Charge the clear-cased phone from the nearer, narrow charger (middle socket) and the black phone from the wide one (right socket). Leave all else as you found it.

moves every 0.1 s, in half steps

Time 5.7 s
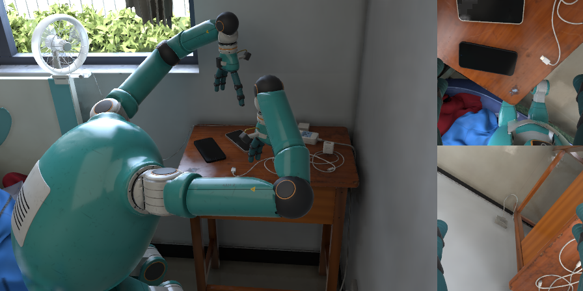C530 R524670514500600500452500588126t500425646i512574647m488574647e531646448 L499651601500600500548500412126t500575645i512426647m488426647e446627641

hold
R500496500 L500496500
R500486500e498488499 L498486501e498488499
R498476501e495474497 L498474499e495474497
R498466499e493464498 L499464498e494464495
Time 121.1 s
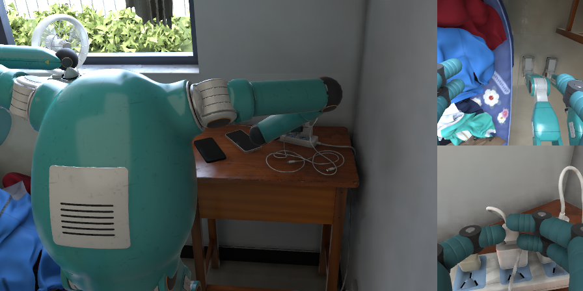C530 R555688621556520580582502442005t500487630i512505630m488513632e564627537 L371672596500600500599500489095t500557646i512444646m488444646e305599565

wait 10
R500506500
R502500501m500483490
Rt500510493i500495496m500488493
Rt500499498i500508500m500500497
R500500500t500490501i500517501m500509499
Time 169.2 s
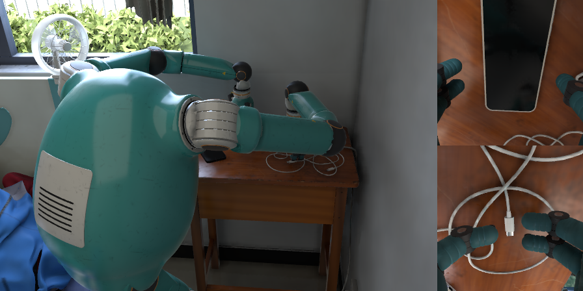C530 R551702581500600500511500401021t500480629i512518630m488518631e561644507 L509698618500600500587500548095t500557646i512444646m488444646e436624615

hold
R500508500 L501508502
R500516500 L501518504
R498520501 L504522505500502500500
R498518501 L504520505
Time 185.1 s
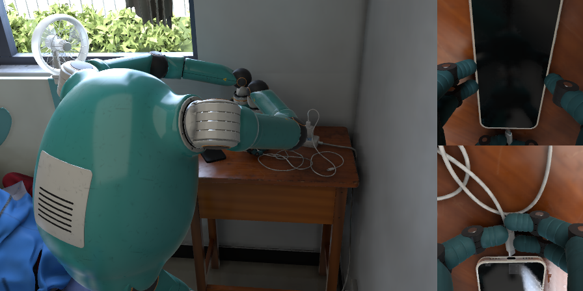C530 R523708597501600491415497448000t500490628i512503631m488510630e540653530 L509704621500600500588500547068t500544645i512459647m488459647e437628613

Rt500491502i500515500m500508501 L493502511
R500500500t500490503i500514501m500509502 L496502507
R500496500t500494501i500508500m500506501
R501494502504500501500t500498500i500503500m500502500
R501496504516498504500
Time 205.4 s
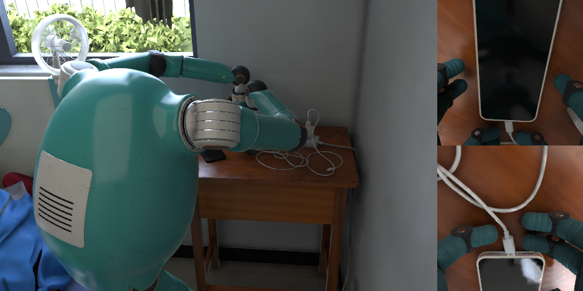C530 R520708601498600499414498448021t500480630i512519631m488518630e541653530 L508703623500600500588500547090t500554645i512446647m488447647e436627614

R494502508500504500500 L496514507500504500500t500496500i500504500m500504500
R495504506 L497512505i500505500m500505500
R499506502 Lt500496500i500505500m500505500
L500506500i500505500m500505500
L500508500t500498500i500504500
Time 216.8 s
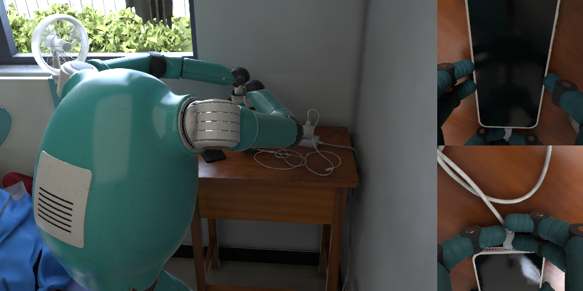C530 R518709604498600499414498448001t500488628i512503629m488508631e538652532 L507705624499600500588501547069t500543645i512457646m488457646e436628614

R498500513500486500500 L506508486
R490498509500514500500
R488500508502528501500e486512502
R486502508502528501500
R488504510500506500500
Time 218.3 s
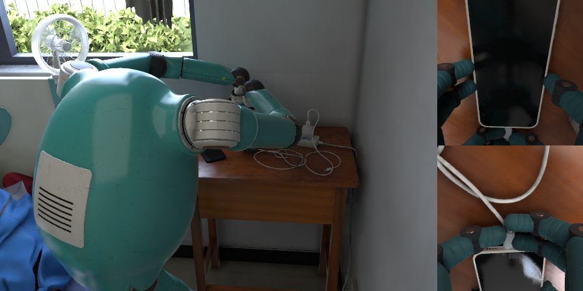C530 R518709604498600499415498447001t500488628i512503629m488509631e537652533 L507705624499600500588501547068t500543645i512457646m488457646e436628614

R498502513500480500500
hold
hold
hold
hold
R495500510502510499500
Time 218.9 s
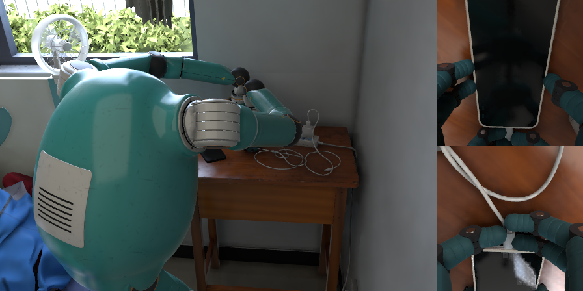C530 R519709605498600498420498440001t500488628i512503629m488509631e537652533 L507705624499600500588501548069t500543645i512457646m488457646e436628614

R494498508504524499500
R492500509502528501500
R490502509502522501500
R493504511502504499500
R497506511500486500500
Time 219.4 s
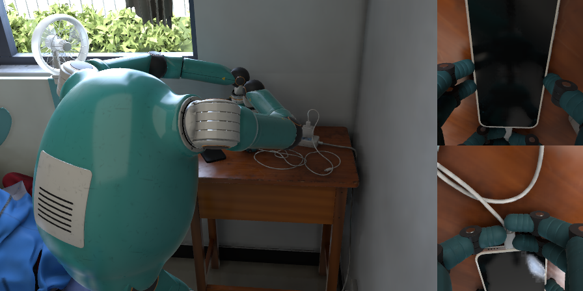C530 R518709604498600500411499454001t500488628i512503629m488509632e537653532 L507705624499600500588501547069t500543645i512457646m488457646e436628614

R500504513500476500500
R502500512500478500500
R497498511500496500500
R494498508502514499500
R490500507502524499500
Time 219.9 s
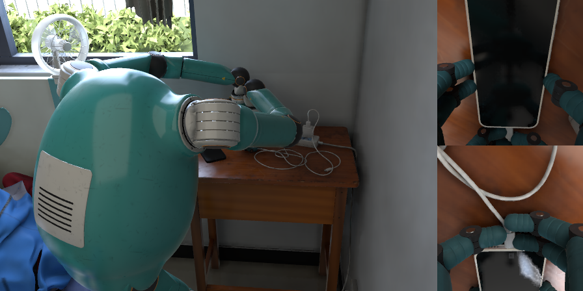C530 R518708605498600499415498447001t500488628i512503629m488509632e538652533 L507705624499600500588501548069t500543645i512457646m488457646e436628614

R489502505502522499500
R494504508500504500500
R499506511500486500500
R502504512500478500500
R502502512500478500500
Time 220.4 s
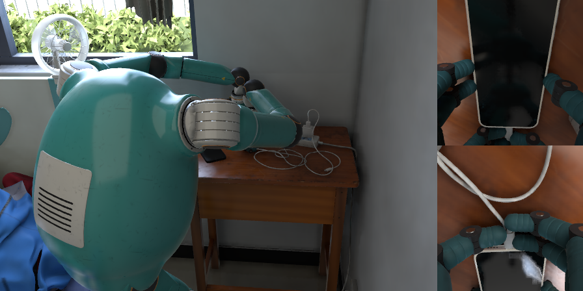C530 R518709605498600499415498447001t500488628i512503629m488509632e538652533 L507705624499600500588501547069t500543645i512457646m488457646e436628614

R498500509502496499500
R494498506502514499500
R492500507500524500500
R492502507501522502500
R494504508502504501500
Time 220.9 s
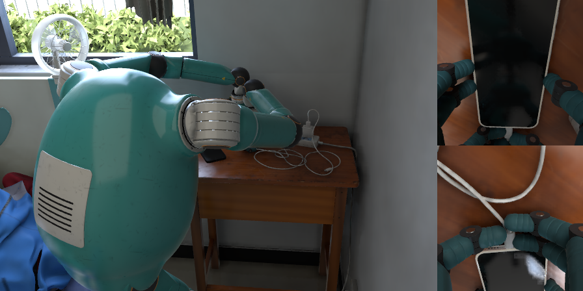C530 R518709604499600499411498454001t500488628i512503629m488509632e538652532 L507705624499600500588501547069t500543645i512457646m488457646e436628614

R497504509502486499500
R499504511500478500500
R502502512500478500500
R499500511502496499500
R494500508502514499500
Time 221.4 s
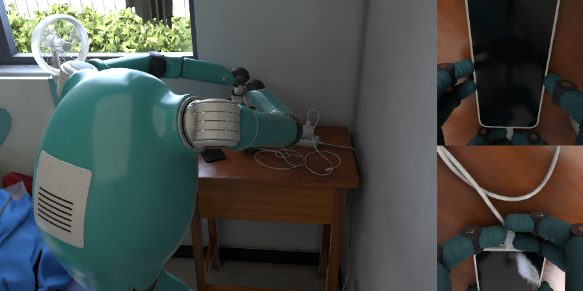C530 R519709605498600500417498445001t500488628i512503629m488509632e538652533 L507705624499600500588501547069t500543645i512457646m488457646e436628614

R494500508500512500500
hold
hold
R499500502 L504504493
R503498497t500515491 L499500498t500476496i500520498m500520498
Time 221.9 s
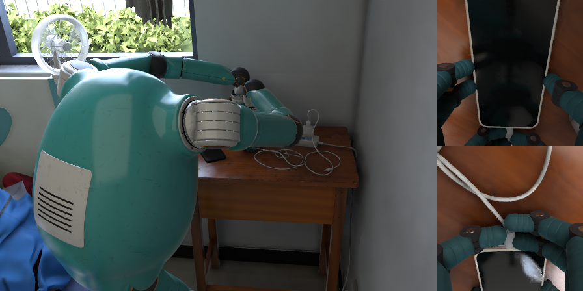C530 R518709604498600499414498449001t500488628i512503629m488509632e538652532 L507705624499600500588501547069t500543645i512457646m488457646e436628614

Rt500510494i500495496m500488493 L500500500t500492499i500507500m500507500
R504498499t500500499i500506499m500500496 Lt500501500i500499500m500499500
Rt500493502i500514501m500508498 L498500501t500502500i500498500m500498500
R502500499t500492502i500514500m500509498 Lt500502500i500496500m500496500
R502500499t500492501i500511501m500509499 L500500500t500503500i500495500m500495500
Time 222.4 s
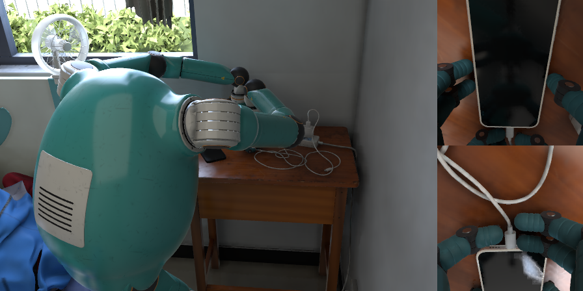C530 R519708604498600500414499449015t500483629i512514630m488515630e539652532 L507704624500600500589500546074t500547645i512455646m488455647e435628614

R501496498t500497500i500505500m500504500 L500496500t500511500i500489500m500489500
R499486496i500501501e501504498 L500486500i500492500m500491500
R501476496i500499500m500499501 L500474500t500506500
R500462494 L500460500
R504452493 L500452500
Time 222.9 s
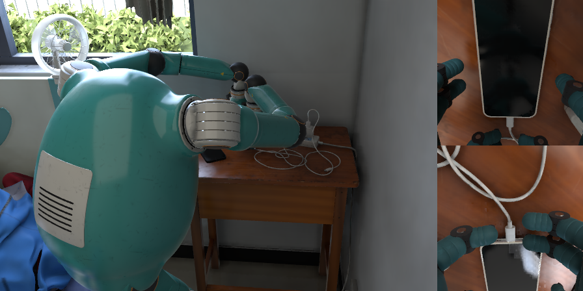C530 R519704603498600500414498449022t500480629i512519631m488519631e540651531 L507700624500600500589500546093t500556645i512446646m488445647e435625615

R503468495 L500468500
hold
hold
hold
R528474481500482500500 L479488486t500502500i500497500m500498500
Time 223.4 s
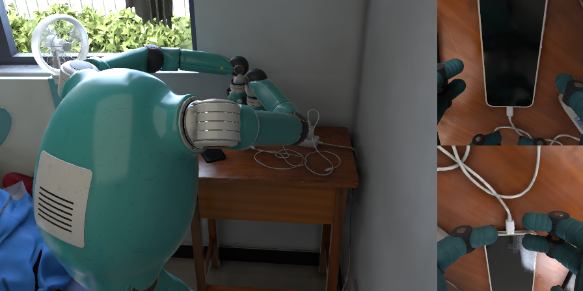C530 R520698602498600500414498449021t500480629i512518631m488518631e541649531 L507695625500600500589500546093t500556645i512446646m488445647e434623616

R559450461500462500500e557464462 L456478472500502500500
R579456449502450499500e570454448 L448482468500504500500t500502500i500498500
R584476445500442500500 L448494466500504500500
R587484442500436500500 L447500464500506500500
R588486444500434500500 L445502464498508501500
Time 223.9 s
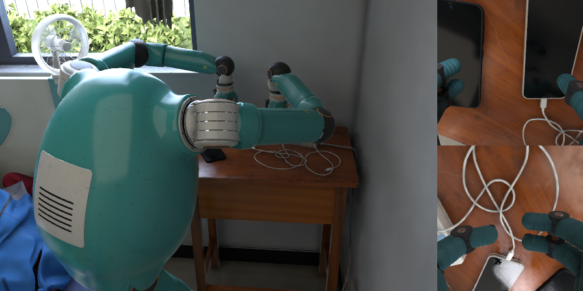C530 R541689589499600500448500415021t500480629i512518631m488518631e558640517 L494691616501600501590499543097t500558646i512443647m488444647e420619622

R588488444499434498500 L445504464499508502500
R588488444501432498500 L446504466499508502500
R589494448502432499500 L448508468498508501500
R589502450500432500500 L456514472498506501500
R594512457500432500500 L474524483
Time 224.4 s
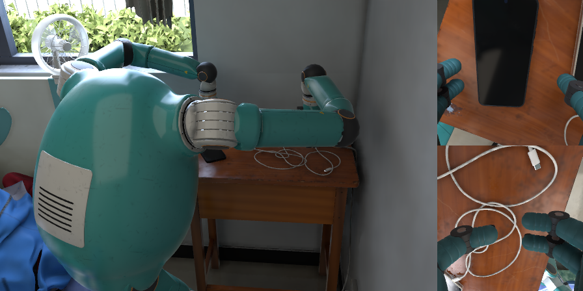C530 R565687574500600501510501400021t500480629i512518631m488518631e567634499 L480693606500600500593500536097t500558646i512443647m488444647e409619625

R591520464499436498500 L490532495500502500500e500508500
R556516479499460498500 L499524498e504504499
hold
hold
R498502501500500500500
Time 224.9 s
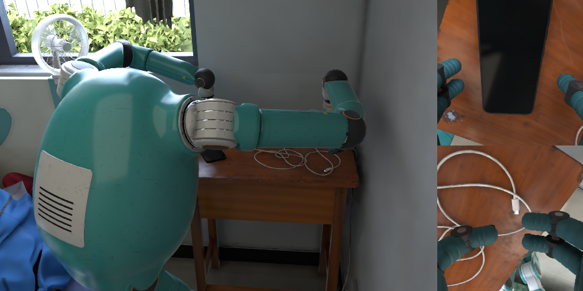C530 R578689569500600501539501408021t500480629i512518631m488518631e569632495 L478697606500600500594500535097t500558646i512443647m488444647e408621625

hold
R501504498
R504520486495498497500
R510538476491496497500
R510548472490496495500
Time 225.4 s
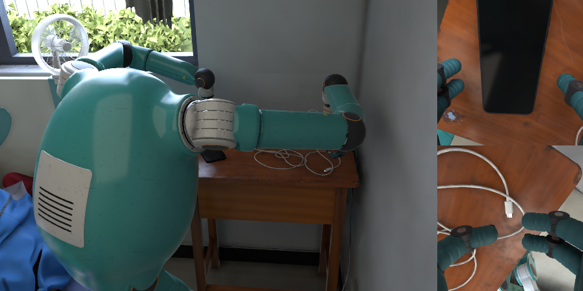C530 R579694567501600497541497409021t500480629i512518631m488518631e569633494 L478697606500600500594500535097t500558646i512443647m488444647e408621625

R511548474490496495500
R510542476491496497500
R507538481493498496500
R503530489
R501522496
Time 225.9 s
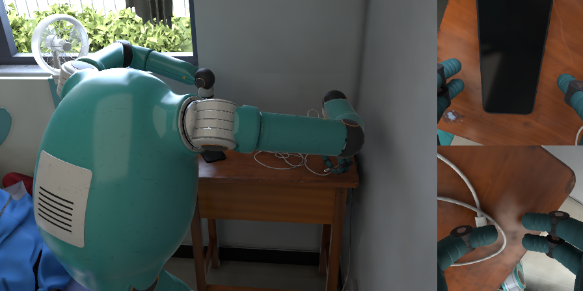C530 R581705561505599490543489410021t500480629i512518631m488518631e568637493 L478697606500600500594500535097t500558646i512443647m488444647e408621625

R502518499
R500516500
R500510500
R500508500498500501500
R491506505498506501500
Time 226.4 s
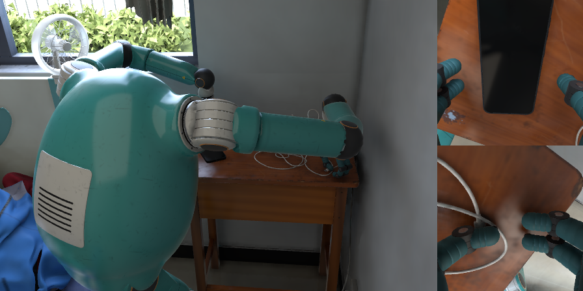C530 R581707561505599491543489410020t500482627i512518631m488518631e567638493 L478697605500600500594500535097t500558646i512443647m488444647e408621625

R482506510498512501500t500498503
R477506513498512501500
R475506514498512501500t500496504
R475506514498514501500t500495505
R475506514500514500500t500494505
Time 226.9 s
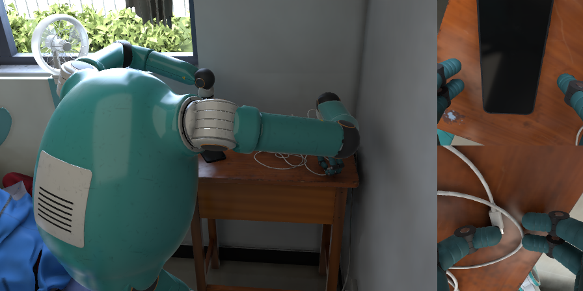C530 R576707564504599490533489406018t500483627i512518631m488518631e566640497 L478697605500600500594500535097t500558646i512443647m488444647e408621625

R475506514500514500500t500494505
R479504513498512501500t500496503
R486500508t500498501
R493500504500502500500
R499490502t500499500
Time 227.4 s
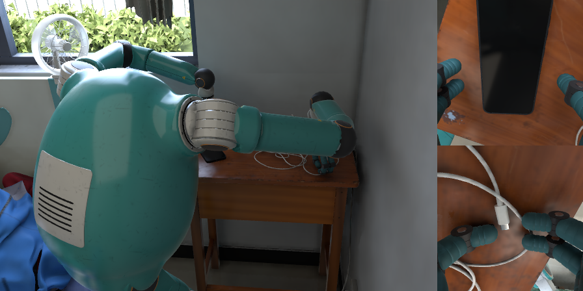C530 R571708567503599489524489404022t500480631i512518631m488518631e565641499 L478697606500600500594500535097t500558646i512443647m488444647e408621625

R501478504
R502476514507500502500t500501499
R503482522511500503500
R506486527514500504500t500501499
R505486532516500504500
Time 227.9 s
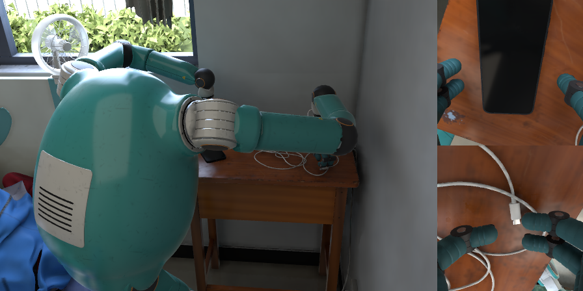C530 R572703570501600495524495403022t500480630i512518631m488518631e566639499 L478697606500600500594500535097t500558646i512443647m488444647e408620625

R504492522
hold
hold
hold
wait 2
R498500499
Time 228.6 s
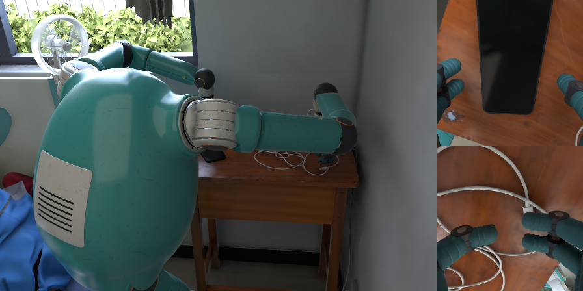C530 R573702574500600500524500403021t500480630i512518631m488518631e566639500 L478697606500600500594500535097t500558646i512443647m488444647e408621625

hold
hold
hold
R501492483t500492500i500509500m500508500
R502484464t500485502i500517504m500517504
R503486455496496499500t500483508i500516509m500516508
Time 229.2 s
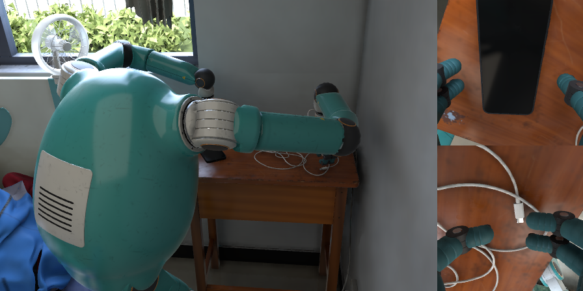C530 R573700570500600500524500403035t500473630i512526632m488525632e567638495 L478697606500600500594500535097t500558646i512443647m488444647e408621625

R502494458491490498500t500486510m500511507
R502500458489486497500i500508506m500508506
R503504455486484496500
R503504455486484496500t500498501
R502504460486486496500
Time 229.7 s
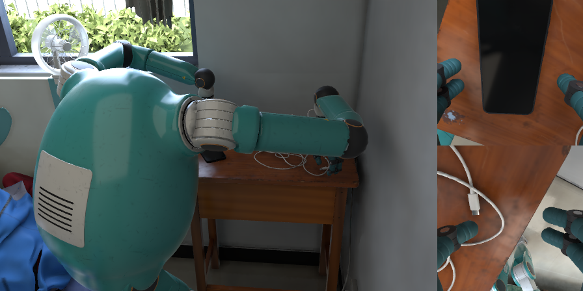C530 R573700558504599490536489407063t500459641i512539641m488540641e569635489 L478697606500600500594500535097t500558646i512443647m488444647e408621625

R501502477491492497500t500500499
R500500494
hold
R500500500
hold
hold
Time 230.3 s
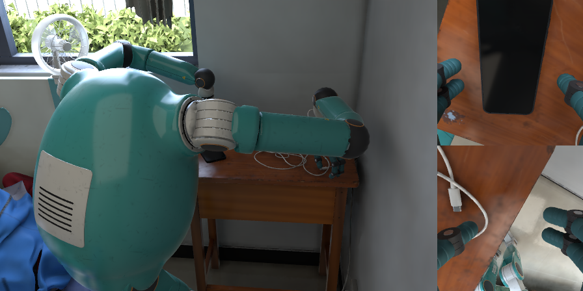C530 R574700554506599486539485409063t500459640i512540641m488540641e569635488 L478697606500600500594500535097t500558646i512443647m488444647e408621625

R500510500
R501518502
R501522502
R504520501
R510514497
